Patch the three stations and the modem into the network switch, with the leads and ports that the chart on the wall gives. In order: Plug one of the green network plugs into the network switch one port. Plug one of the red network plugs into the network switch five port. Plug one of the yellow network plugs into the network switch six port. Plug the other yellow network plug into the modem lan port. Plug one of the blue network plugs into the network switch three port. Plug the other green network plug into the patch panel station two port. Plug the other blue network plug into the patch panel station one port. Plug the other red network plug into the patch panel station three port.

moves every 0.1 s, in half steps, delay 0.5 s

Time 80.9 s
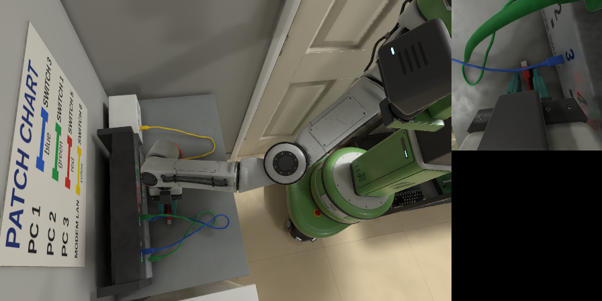C565 R480726291504586450400500492027e553643307

hold
hold
R499496511
R498490524
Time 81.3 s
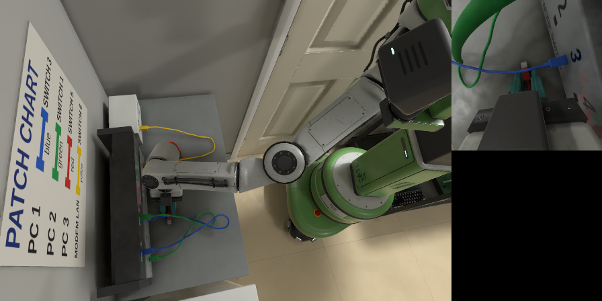C565 R480728290504586450400500492013e553643307

R498476538
R498462542500502500500e495482493
R495446536500510500500
R495434527501522498500
R494426515501538498500
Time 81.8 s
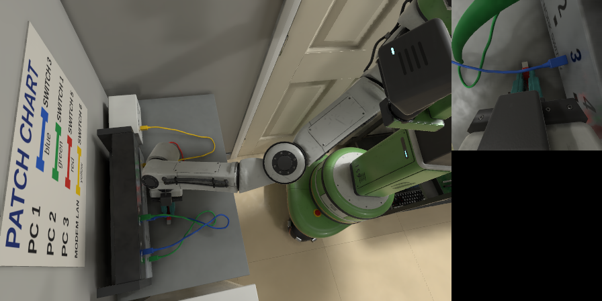C565 R480728291504586450400500492012e553643307

R495424509500548500500
R494430506500554500500e534458445
R493442505500556500500e531458451
R492456507500556500500
